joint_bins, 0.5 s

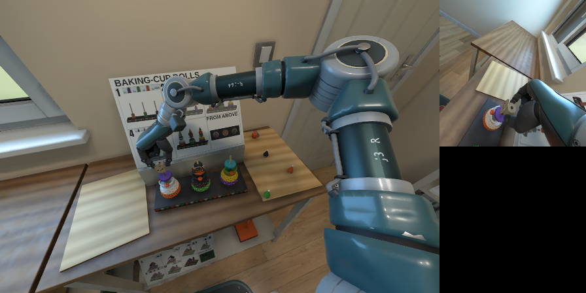R joints 118 27 -112 100 -43 48 148, 454 81 942, -10 0 -99, 2 100 0, 13, tips 15 26 124, 15 65 126, 7 44 67, -10 42 59, -21 41 54. Torso joints 554. Base. Head -14 43. Camera 134 -23 1281, 71 -18 -69, -25 -97 0

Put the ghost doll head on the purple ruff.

126 128 127 129 127 126 127 0 128 128 128 128 128 128 128 128 128 128 128 128 128 128 128 128 128 128 128 128 128
